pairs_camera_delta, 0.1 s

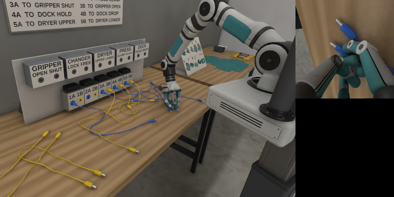R 159 47 1227, 15 99 0, 17 -2 98, 29, tips 0 29 99, 10 -7 145, 16 22 108, -10 7 145, 14 5 119. Base. Camera 593, 9 -89 -45

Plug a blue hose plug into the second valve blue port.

position x=+0 y=+0 z=+0 grip=-4 thumb thumb_x=+0 thumb_y=-1 thumb_z=+2 index index_x=-17 index_y=+9 index_z=-12 middle middle_x=+0 middle_y=+0 middle_z=+0 ring ring_x=+15 ring_y=-13 ring_z=-12 little little_x=+1 little_y=+1 little_z=-2 | base forward=+0 left=+0 turn_left=+0.0
